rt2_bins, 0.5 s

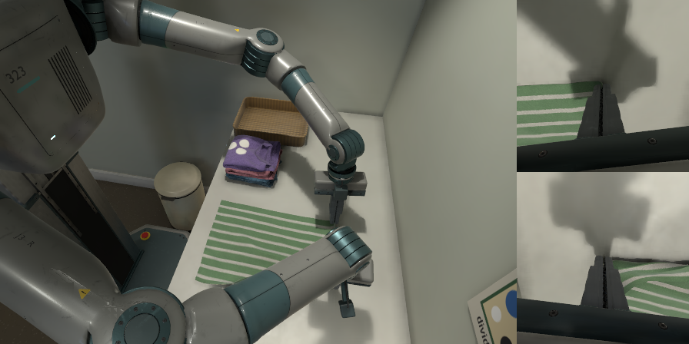R 743 -105 43, 9 20 -98, -100 1 -9, 2. L 742 94 33, 8 -11 -99, 99 9 7, 2. Base. Camera 623 -424 772, -14 66 -74, 98 19 -1

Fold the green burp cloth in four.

0 128 132 128 129 128 128 255 128 125 128 126 128 127 254 128 128 128
